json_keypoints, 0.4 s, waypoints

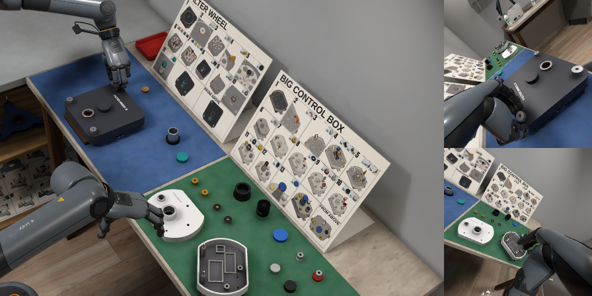R 465 -317 1096, 0 0 -100, 100 0 0, 96, tips 17 -13 122, 29 106 123, 6 107 125, -18 107 121. L 589 371 929, -1 1 -100, -21 98 1, 30, tips 17 -24 123, 26 -70 125, 6 -70 124, -13 -40 67. Base. Camera 291 -1117 2180, 30 64 -71, 93 -35 8
{"right": {"points": [465.1, -317.0, 1215.6, 407.0, -317.0, 1095.7, 523.0, -316.9, 1095.6], "thumb": [16.8, -12.6, 122.0], "index": [29.1, 106.0, 123.5], "middle": [5.6, 106.9, 124.6], "ring": [-18.0, 106.8, 121.1]}, "left": {"points": [590.3, 369.4, 1049.4, 584.2, 395.2, 929.7, 594.6, 346.5, 929.1], "thumb": [17.1, -23.6, 123.3], "index": [25.6, -70.0, 125.0], "middle": [5.6, -69.8, 124.5], "ring": [-13.1, -40.5, 66.8]}, "base": [0.0, 0.0, 0.000]}

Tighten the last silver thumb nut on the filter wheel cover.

{"right": {"points": [464.9, -317.2, 1215.3, 406.8, -317.2, 1095.3, 522.8, -317.1, 1095.3]}, "left": {"points": [588.5, 370.2, 1049.8, 568.6, 386.2, 930.0, 607.5, 356.0, 929.7], "thumb": [16.7, -24.0, 123.2], "index": [26.0, -70.0, 125.0], "middle": [5.6, -69.5, 124.4], "ring": [-13.3, -40.6, 66.0]}}
